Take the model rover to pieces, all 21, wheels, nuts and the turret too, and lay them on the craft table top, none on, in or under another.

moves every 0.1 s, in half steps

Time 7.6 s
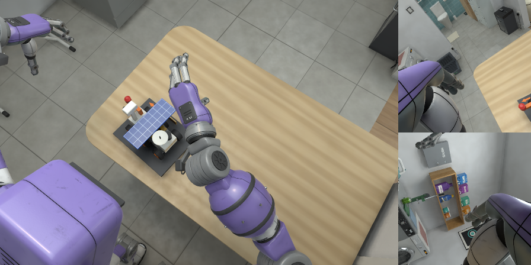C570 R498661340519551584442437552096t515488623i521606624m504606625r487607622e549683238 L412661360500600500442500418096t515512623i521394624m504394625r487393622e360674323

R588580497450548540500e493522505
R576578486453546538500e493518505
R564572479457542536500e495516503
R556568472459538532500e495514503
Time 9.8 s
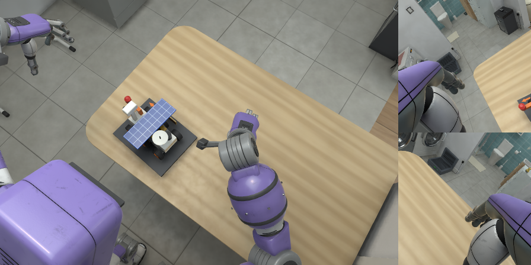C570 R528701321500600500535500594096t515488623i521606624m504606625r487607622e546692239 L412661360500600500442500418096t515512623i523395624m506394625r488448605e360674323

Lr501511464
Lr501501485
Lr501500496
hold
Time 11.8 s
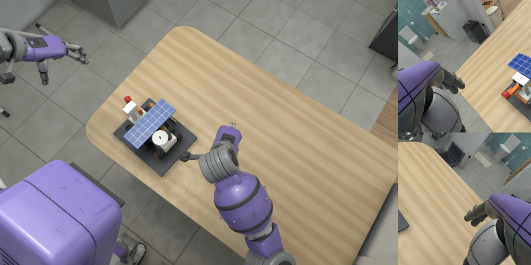C570 R517712314500600495533505594096t515488623i523606624m506606625r490540566e545698238 L412683361498600502418500442096t515512623i523394624m506394625r490460567e347679313

R455544475493498500500 L500580503502534503500
R452546473493498500500 L498584501501534504500
R449546473491498501500e494512499 L498582501501536504500
R449548473490498500500e500502500 L500582503501536504500
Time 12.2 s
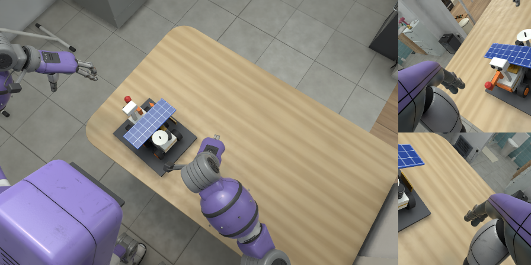C570 R507721307500599489532510594096t515488623i523606624m506606625r490540566e543703237 L411700362497600504406498466096t515512623i523394624m506394625r490460567e350694311

R450548471492498499500 L501584502502538503500
R452548473493498500500e490516502 L500582503502536503500
R452548473491498501500e493506505 L498582501502536503500
R450548474493496500500e490508507 L500584500502538503500
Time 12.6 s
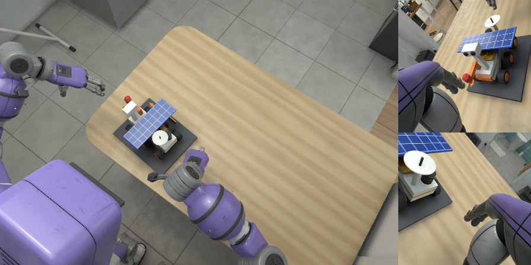C570 R498731302501599484531515594096t515488623i523606624m506606625r490540566e542705238 L411716362496600507401497489096t515512623i523394624m506394625r490460567e352703308

R449548473493496500500e484520509 L501584502502538503500
R450548471491498501500 L501582502502536503500
R452550473491498501500 L500582500501538504500
R452548477493498500500 L502582499502538503500
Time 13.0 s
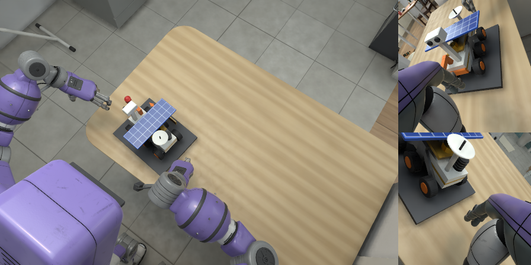C570 R486743295501597478528521594096t515488623i523606624m506606625r490540566e537710239 L411736362496600509402494521096t515512623i523394624m506394625r490460567e355708307

R456548480493498500500 L503584500502536503500
R465542485494498499500 L503576500502532503500
R474532491 L503562498502522503500
R483520497 L505544497501512502500
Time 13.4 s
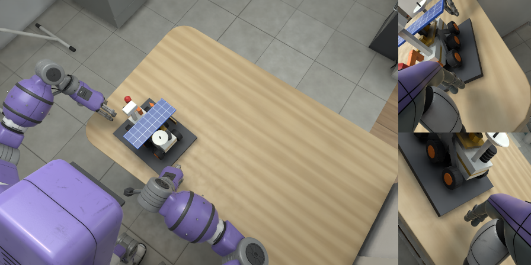C570 R479750292502597475527524593096t515488623i523606624m506606625r490540566e532716240 L412750362496599511409492540096t515512623i523394624m506394625r490460567e358712308

R492510499 L502522496500506500500
hold
hold
hold
R496512505 L506512498
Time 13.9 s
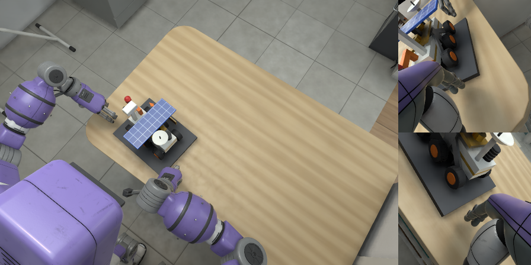C570 R478751292502597475527524593096t515488623i523606624m506606625r490540566e532716240 L412753362496599511410492542096t515512623i523394624m506394625r490460567e359713307

R491524509 L511524495
R491524509 L511526492
R495518506 L508518494
R495512503 L505512497
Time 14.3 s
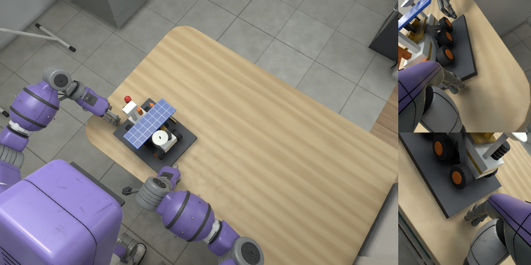C570 R477756294502597475527524593096t515488623i523606624m506606625r490540566e530718241 L414758361496599511410492542096t515512623i523394624m506394625r490460567e360715306

R495508503 L507510495
R491504509 L523506484
R490500510 L541502471501498502500
R507500503500498500500 L538500463501494502500
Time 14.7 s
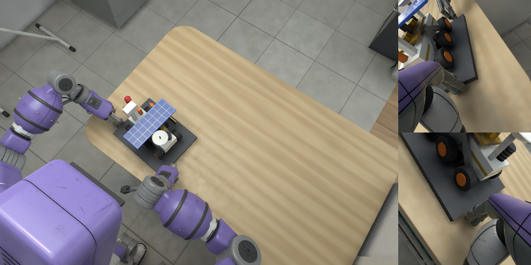C570 R475757295502597475527524593096t515488623i523606624m506606625r490540566e528719242 L418759358495599512409491541096t515512623i523402626m506399626r490460567e360717305

R530500491502496499500e527488479 L537504455499490498500i501491497m501494499
R552500480503494500500i501501500e544482459 L540504442499486498500i502485496m501488499
R566500476503492500500e551482444 L548504432497484500500i503482495m502484498
R573502475504492499500i501500500e553480436 L551504427497482500500i503480494m502482497
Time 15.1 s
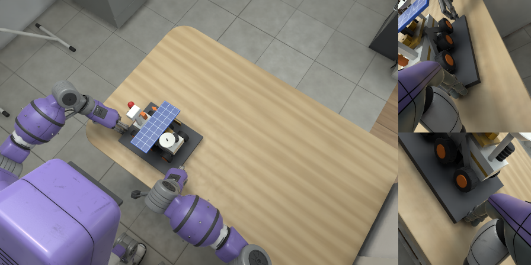C570 R482757293503597476525523594096t515488623i522606624m506606625r490540566e536716234 L423758350495599512406491532092t515512623i522407627m505404626r490460567e358720300

R567502477504490499500 L551504430497480500500i504479493m502482497
R567502480503490500500i503501500 L552504431497480500500i504479493m502482497e508530470
R569502483504488502500 L555504432497480500500i504480492m502483497e515534472
R570502488504488502500i504503499 L560504433497480500500i504479491m502484497e520532476
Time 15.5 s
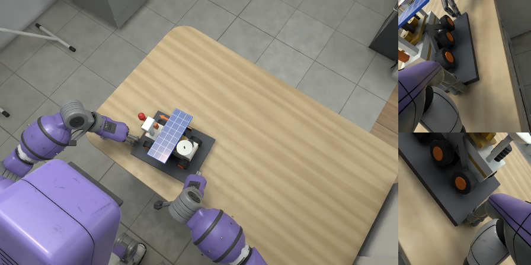C570 R500757288506598479519519596096t515488623i520603625m506606625r490540566e546711220 L433759336493599511402491515096t515512623i523400626m506396626r490460567e358725293

R568502489504488502500i505504499 L563504436497482500500i504480491m502485496e528532480
R566502493504488502500i505505499 L565504439497482500500i504480490m502485496
R567502494503488500500i508505498 L566502441497482500500
R568502499506488501500i509505499 L569502442497482500500i505480490
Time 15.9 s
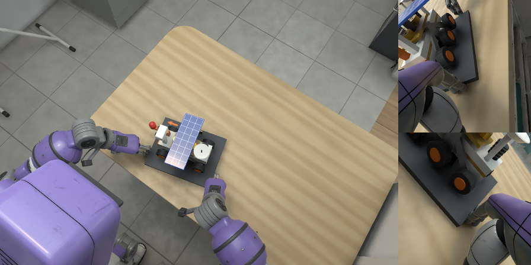C570 R516758286507598482513517598096t515488623i519604624m506606625r490540566e551704208 L444759325491599510400491499096t515512623i523398625m506394625r490460567e364731289

R569502500506488501500i509505499 L572502442497482500500i505479490
R568502503504486502500 L574504445497482500500i505479489
R565502505504486502500 L575504450497484500500i506479489
R565502508505486504500i509503499 L577502453497484500500i506478489m502488497e578538482
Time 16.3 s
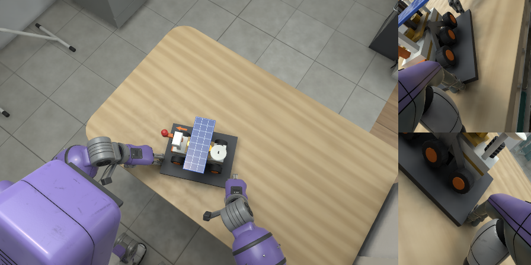C570 R532758286509598485507515599096t515488623i520607624m506606625r490540566e554699200 L456759315490599508402491483096t515512623i522397625m506392625r490460567e375739286

R564502511505486504500i510502499 L578502455497484500500m502489497
R566502514506486501500 L579502456497484500500i507478488
R562504518506484501500i511502499 L579502459499484498500m502491497
R560504519504484502500i511502499 L579504463499484498500m502491498
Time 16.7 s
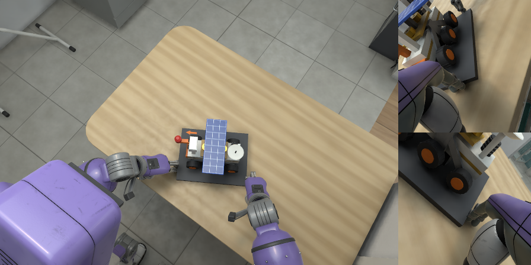C570 R548759289510599488501512599096t515488623i521607623m506606625r490540566e555696197 L470759307489599506406491468096t515512623i522396625m506390625r490460567e390745281

R557504521505486504500i512501499e505488511 L579502466497484500500i508478488m502492498
R543502519505488504500i512499500 L569502473498488501500m502493498e566504500
R529502514504488502500i511498500 L549500480500494500500m502494498e536496516
R521498509i511495501 L503498483499500498500i509477487e494496512
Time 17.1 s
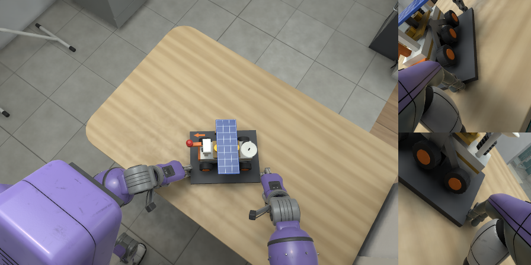C570 R560759292510599491496509600096t515488623i523606623m506606625r490540566e556694199 L481759302488599505410491456096t515512623i523395625m506390625r490460567e401746280

R518494505i510494502 L464494484m502495499e461498500
R511494502i506494502 L465492488m500502501
Ri503492502 Li504492494m499507502
Ri500494502 Li496508505m498508502
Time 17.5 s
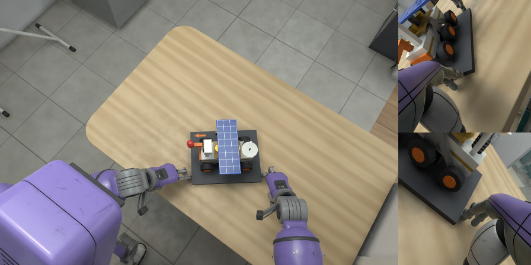C570 R563758292509599492493508599096t515488623i532600625m506606625r490540566e556694200 L475758299489599505410492457096t515512623i531377615m508388625r490460567e395746280

Ri499495501 Li494515508m499505501
Ri498496501 Li494514507
Ri497498500
Ri497499501 Li499503501
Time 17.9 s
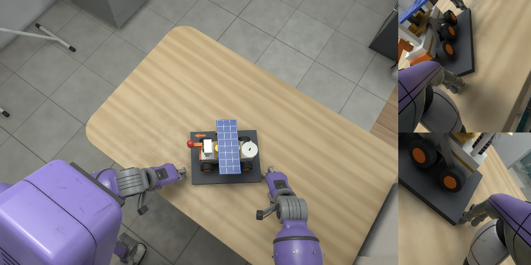C570 R562758293509599492493508599096t515488623i529595627m506606625r490540566e556694200 L475758300489599505410492458096t515512623i524393624m506393625r490460567e395746280

Ri495503500
Ri496509498
Ri497510497
hold
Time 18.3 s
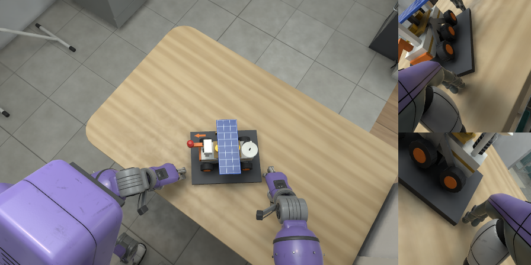C570 R562758293509599492492508599096t515488623i524602625m506606625r490540566e556694200 L475758300489599505410492458096t515512623i524394624m506393625r490460567e395746280

hold
R499490498501502502500 L491484504
R496478498502504503500 L481464511496500498500
R489472495507508507500 L472444522492500496500
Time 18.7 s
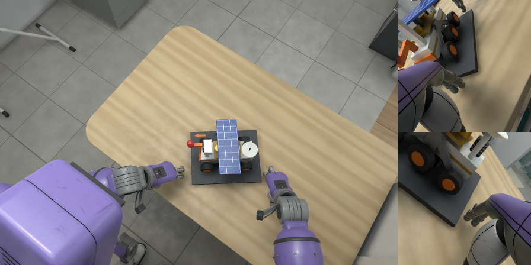C570 R562756292508599493494507600096t515488623i524606624m506606625r490540566e556693199 L474755301489599504410492458096t515512623i524394624m506393625r490460567e395745281

R481472494511514509500 L465434537491500494500
R474474491515516511500 L472434554490500493500
R474478491515516511500 L486444571490500493500e496466571
R471480491514516512500 L506460584490500493500e485452589
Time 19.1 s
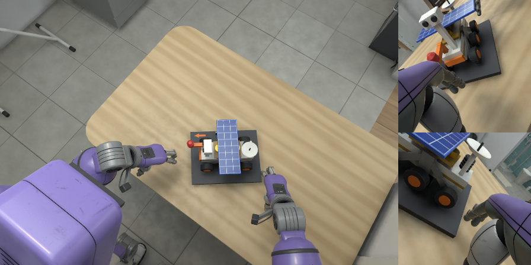C570 R557750291500600503505497600096t515488623i524606624m506606625r490540566e556692192 L468741311495600497409494459096t515512623i524394624m506393625r490460567e395741292

R468480493514514512500 L520478591490500493500e496458571
R467482491514514512500 L532490595489500491500
R469484490514516512500 L543496589490500490500
R468484493514516512500 L553500585490498490500
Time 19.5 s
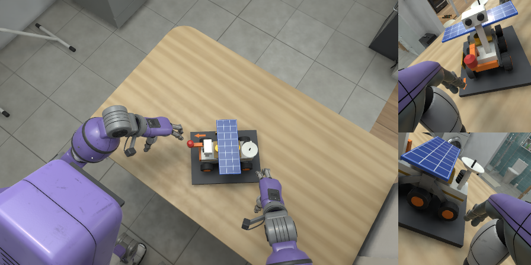C570 R550746290492599513517488598096t515488623i524606624m506606625r490540566e555691186 L475738331501599488409496459096t515512623i524394624m506393625r490460567e398733304

R468484496515516511500 L559500576490498490500
R466488500515516511500 L569504542491500491500
R467490506514514512500 L573508503493500493500
R475498510509510509500 L554514476495500493500
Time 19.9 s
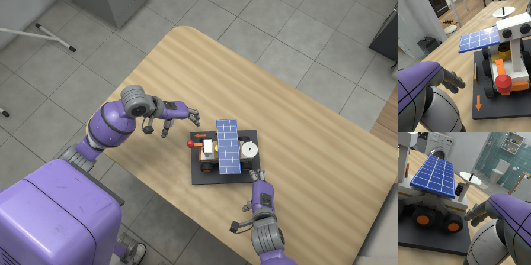C570 R542743290486596525530480593096t515488623i524606624m506606625r490540566e554691182 L489738340507598480409498459096t515512623i524394624m506393625r490460567e409730309

R484506516505504504500 L531518468
R489506512 L511514478
L503506490
hold
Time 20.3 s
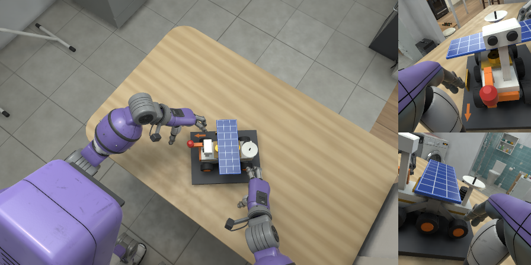C570 R540744293485595528532478592096t515488623i524606624m506606625r490540566e553694183 L493741336509598480409500459096t515512623i524394624m506393625r490460567e411732306

hold
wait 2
R503500500
hold
hold
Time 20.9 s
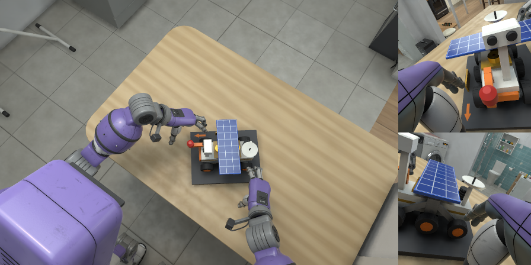C570 R540744293485595528531478592096t515488623i524606624m506606625r490540566e553694183 L493741335509598480409500459096t515512623i524394624m507393625r490460567e411732306

hold
R499508513 L501508487
R499514523 L500514476499500498500
R499514523 L502514474
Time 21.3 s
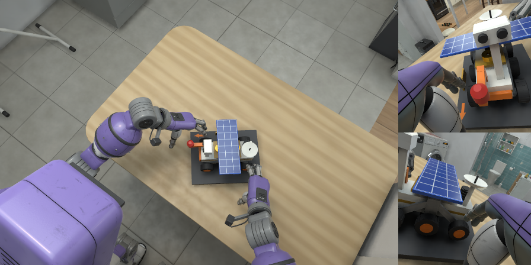C570 R540746296485595528531478592096t515488623i524606624m506606625r490540566e553696186 L493743332509597480409500459096t515512623i524394624m507393625r490460567e410733304

R500510517 L502510482
R501508512 L501508487
R501506512 L501506487
R502504523 L502506474500498500500
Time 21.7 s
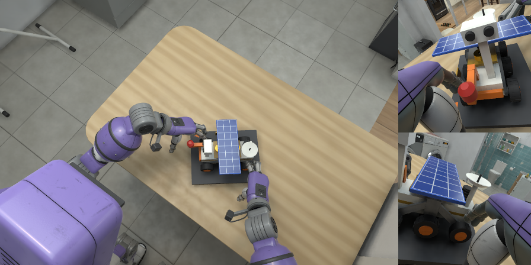C570 R540747299485595528532478592096t515488623i524606624m506606625r490540566e553698189 L494744329510597480409500459096t515512623i524394624m506393625r490460567e409735302

R503502535500496500500 L503506459
R505500528500490503500 L502506454505500497500
R511500519501486504500i501506498 L500506456510502493500i502502501
R513500525500478507500i501510497m502504499 L503510449514506488500i504505502
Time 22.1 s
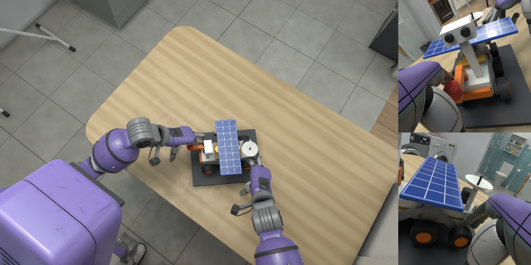C570 R542748303481595526525479594096t515488623i522596627m505601626r490540566e554698193 L493745322513598486410506456096t515512623i516388621m505393625r490460567e407738297

R512498538501470512500i502513496m502506499 L504510443517512483500i506507503
R505496555502466513500i502516495m503508499 L501512453522516479500i508509504
R491494570501466512500i503519494m503510499 L496514473522516479500i510508504
R474494574501468512500i505521493m503509499 L488514494521514481500i511506503
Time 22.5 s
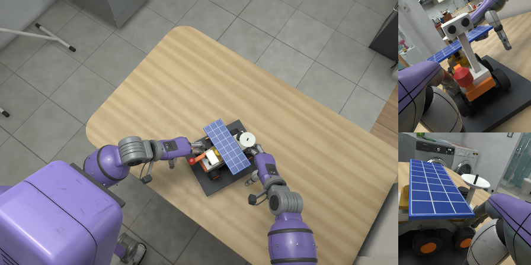C570 R543748313468593520506481598096t515488623i520596626m506604626r490540566e554697205 L493747317527596500411525463096t515512623i516395624m505394626r490460567e398743288

R463492573501468512500m503509498 L481514504519514482500i512505502
R454492567500470510500 L473514510519514482500i511502501
R452494556501472509500i506514496m500501500e478508579 L472512512516514484500i510500500
R457496543500478507500i506510497m498496501 L475510513512512486500i509496499
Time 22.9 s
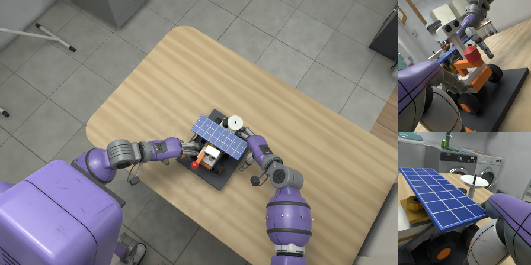C570 R536747325458590513489481598096t515488623i519604624m508611624r490540566e550701222 L488749320539591510412540474096t515512623i526401626m506394626r490460567e385742285

R466496531499484506500i507506498 L481506511509508491500i507495498
R475496517500488503500i507504499m499496501 L487504506i505494498
R485498506i508502500 L492500503i504495498
R508498487i509499501 L484500509i502493497
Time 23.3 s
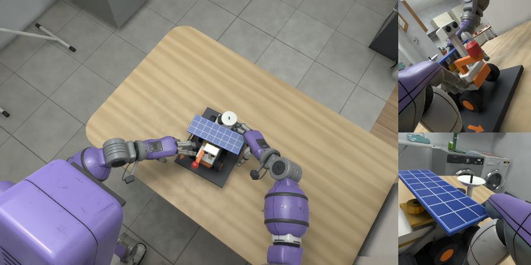C570 R535747327456589510485482597096t515488623i519605624m506607625r490540566e548701227 L485750321542590511413543477096t515512623i532397625m506394626r490460567e379741285

R525496473i509499501 L476498515i500494498e480492502
R522498475i509495502m500499500 L481498511i495497499
Ri502497501 Li493498500
R502500499i497502500 Li494500500
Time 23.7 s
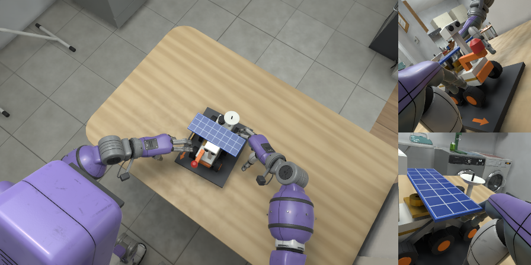C570 R538746324456589510484481597096t515488623i528602625m506606625r490540566e549701225 L482750323542590511413543477096t515512623i526393624m506394626r490460567e376739285

Ri495504499
hold
hold
hold
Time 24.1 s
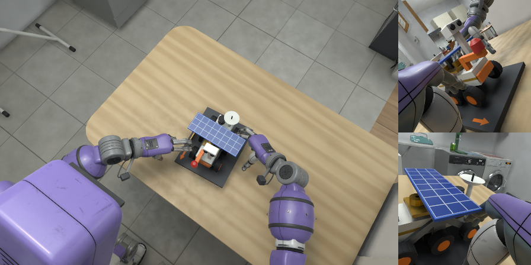C570 R538746324456589510483481597096t515488623i524604625m506606625r490540566e549701225 L482750323542590511413543477096t515512623i524396625m506394626r490460567e376739285

Li500498499
R504494499
R513478498500496497500
R521456502503490493500t500504501i500496500m500496500
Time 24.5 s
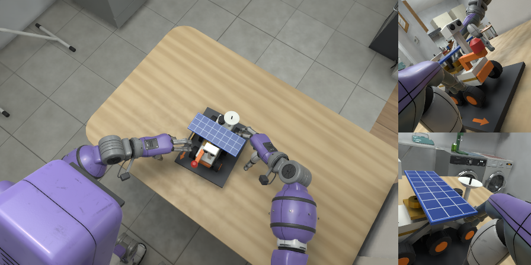C570 R539744323457590509482481597096t515488623i524604625m506606625r490540566e550700225 L482750323542590511413543477096t515512623i524398626m506394626r490460567e376739285

R524432513502480489500t500510502i500490501m500490500
R522412524502474486500t500511501i500490500m500488500
R521406529503472483500t500513500m500488500
R517408532503472483500t500510500i500493499m500488500
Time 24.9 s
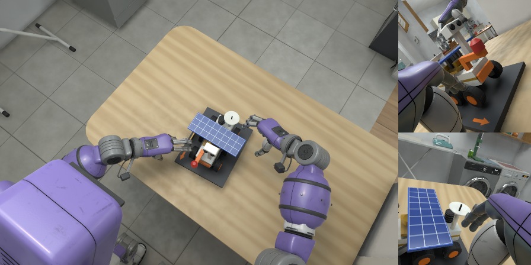C570 R545725328466594504461482590074t515502625i523592626m506592625r490540566e549691235 L482750323542590511413543477096t515512623i524399626m506394626r490460567e376739285

R510404532503470483500t500502500i500500499m500498500
R492410527502470482500t500515500i500491500m500492499r500500498
R466414521503470480500t500504500i500498500m500497500r500500499e478434545
R439434511505470482500t500509499i500494500m500494499e491456519
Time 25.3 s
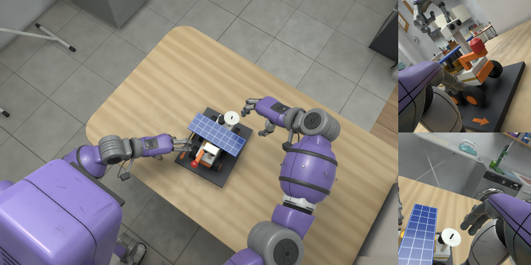C570 R541706334478598500440486579058t515512625i523585626m506584625r490540565e543676249 L482750323542590511413543477096t515512623i524399626m506394626r490460567e376740285

R418466494503472483500t500496500i501500500m500501501r500500501
R405488479503472483500m500501500
R405500462503470483500i500501500
R411502450503470483500
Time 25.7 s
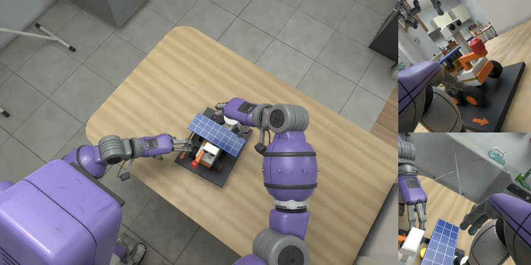C570 R522703328491600499423494563061t515509625i524585625m506585625r490540566e546676246 L482750323542590511413543477096t515512623i524399626m506394626r490460567e376740285

R425508438502472486500e522506465
R439518438502476489500
R463528458501484492500
R481530477499490496500
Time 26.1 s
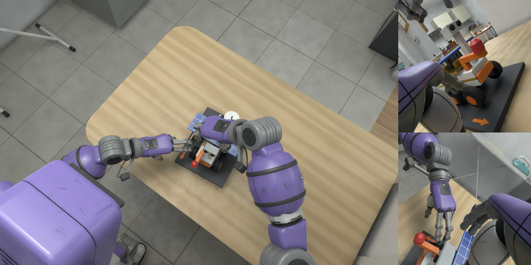C570 R512707318500600501414500552061t515509625i524585625m506585625r490540566e549678239 L482750323542590511413543477096t515512623i524399626m506394626r490460567e376739285

R493518490
hold
hold
R500520500504502499500 L492488503
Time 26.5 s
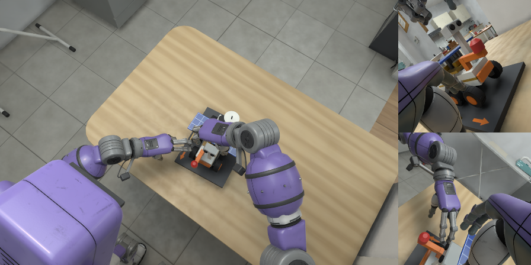C570 R511709317501600501413500550061t515509625i524585625m506585625r490540566e550679238 L482749323542590511413543477096t515512623i524399626m506394626r490460567e376739285

R500540500506502498500 L486476508
R502542499505500497500 L487462509
R500528500503500498500 L495452506
R500520500 L498454501
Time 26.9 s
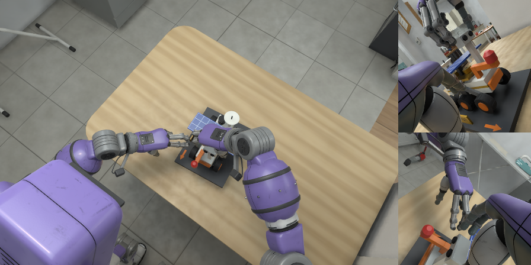C570 R511717317502600504414500551061t515509625i524585625m506585625r490540566e550683236 L480741325542590511413543477096t515512623i524399626m506394626r490460567e375737289

R500514500t500501500i500497500m500497500 L500466497
R500508500t500507500i500492500m500492500 L502482499
R500504500498500501500t500510500i500488500m500488500 L502492499
Rt500510500i500488500m500488500
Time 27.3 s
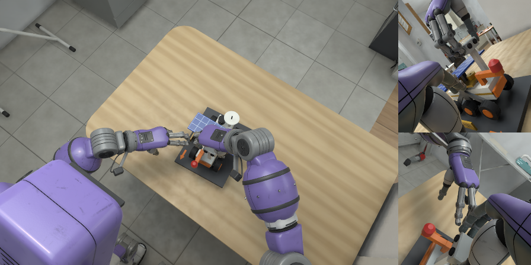C570 R511719317502600503414500551044t515516625i524575626m506575625r490540566e550684236 L480737324542590511413543477096t515512623i524399626m506394626r490460567e377737291

R500500500497500502500t500510500i500488500m500488500 L500500500
Rt500511500i500495500m500495500
R501500502498500501500t500503499i500499499m500500499
R500500500498500501500t501508498i499498499m500498499r500500498
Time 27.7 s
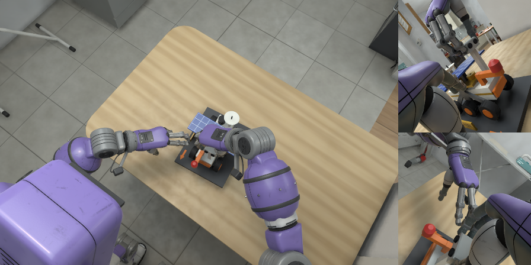C570 R511719317501600502414500551038t515518625i524571626m506572626r490540566e550684236 L480737324542590511413543477096t515512623i524399626m506394626r490460567e377737291

R500498500497500502500t501512497i499494499m500494498r500500497
R500494500i499494499
R500488500t501514498i499491499m500492498r500500497
R500480500r500500497
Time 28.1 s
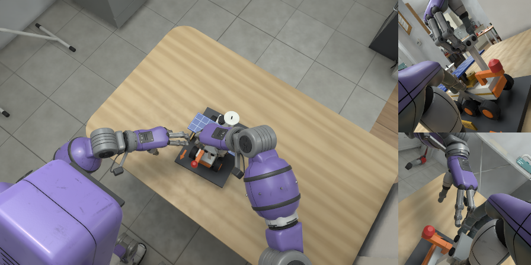C570 R511717317500600500414500551037t515519625i524571626m507571625r490540562e550684237 L480737324542590511413543477096t515512623i524399626m506394626r490460567e377737291

R500476500
R500484500r500500497
hold
R500500500
Rr500501498
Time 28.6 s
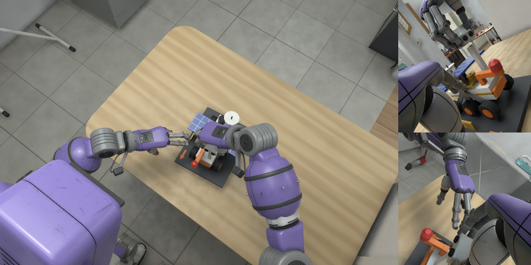C570 R511714317500600501414500551037t515518625i523570626m507571625r490540559e550682237 L480737324542590511413543477096t515512623i524399626m506394626r490460567e377737291

R499496498 L500498500t500497501i500500499m500503500
R498478494e505482497 L503484500498492501500t500495502i500502500m500505500
R497462482500502500500r500501499 L506466501496486505500
R495468447 L510452503493480510500t500496501i500499499m500504500
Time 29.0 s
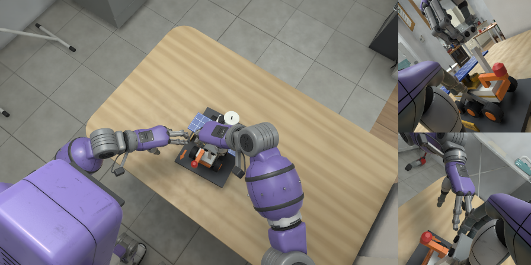C570 R511710315500600501414500551037t515518625i523570626m507571625r490542557e551679236 L481734325540591512414542472092t515508624i523404627m506398626r490460567e380738292

R492486415500504500500 L512446504491476511500t500495500i500497498m500504500
R490514402r500501499 L518442505492474513500i500496498m500504500
R490540409498504501500 L523442508492474513500t500499500i500492498m500501500r500500499
R493572431e512526428 L531446512490474514500t500495501i500496499m500503500r500500498
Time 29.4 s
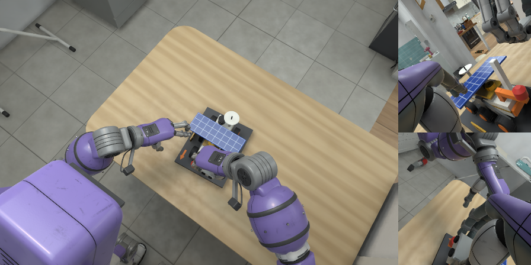C570 R509712296500600501415500553037t515518625i523570626m507571625r490543556e556682219 L484722326529595512417532453085t515503625i523404627m506402625r490460566e396736301

R496596459498504501500e504534446 L538454515490474514500t500499500i501497498m500502500r499500500
R498606480e497540465 L544464518492474513500
R499608488500504500500e494542477 L551474520491474511500i500502499r500500501
R500608493500504500500e493542483 L555486522491474511500t500498500i500499500m500502500
